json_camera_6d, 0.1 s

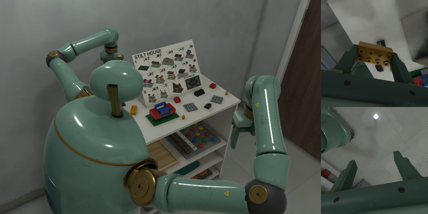R 274 118 851, -2 79 61, 100 -4 9, 73. L -262 -200 1467, -3 77 64, 100 8 -4, 63. Base. Camera 926, 2 -79 -61
{"right": {"position": [0.274, 0.118, 0.851], "rotation": [-0.096, -0.611, 0.786, 0.995, -0.041, 0.089], "gripper": 0.073}, "left": {"position": [-0.262, -0.200, 1.467], "rotation": [0.079, -0.632, 0.771, 0.996, 0.077, -0.039], "gripper": 0.063}, "base": [0.000, 0.000, 0.000]}

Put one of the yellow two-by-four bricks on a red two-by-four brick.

{"right": {"position": [0.274, 0.118, 0.851], "rotation": [-0.096, -0.611, 0.786, 0.995, -0.041, 0.089], "gripper": 0.073}, "left": {"position": [-0.226, -0.172, 1.446], "rotation": [0.232, -0.621, 0.749, 0.972, 0.182, -0.150], "gripper": 0.052}, "base": [0.000, 0.000, 0.000]}
